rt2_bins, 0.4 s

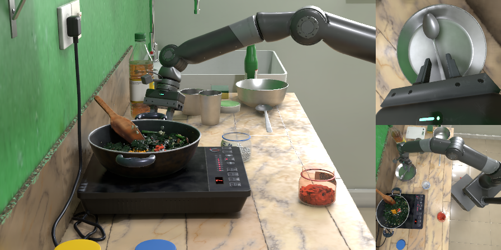R 670 537 28, -16 45 -88, 94 34 0, 38. Camera -665 1654 559, 70 -65 -28, -68 -73 -1

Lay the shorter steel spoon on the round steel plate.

0 123 124 165 128 128 128 58
